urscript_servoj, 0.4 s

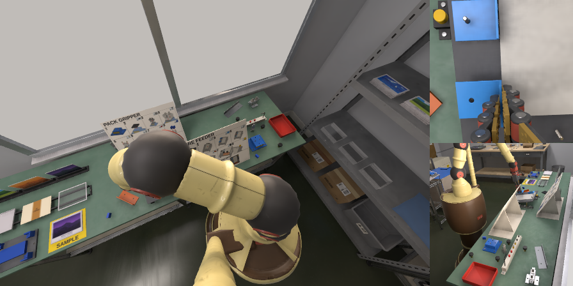R joints -68 19 36 95 -23 24 -108, 286 504 106, 20 6 -98, 28 -96 0, 2. Torso joints 263. Base. Camera 38 190 955, 47 -7 -88, -13 -99 1
servoj([-1.1804, 0.3325, 0.6342, 1.6548, -0.4095, 0.4160, -1.8765])
rq_move(251)
set_torso([0.263])
set_base([0.000, 0.000, 0.0000])

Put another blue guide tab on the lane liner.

servoj([-1.1807, 0.3432, 0.6382, 1.6466, -0.4156, 0.4103, -1.8697])
rq_move(255)
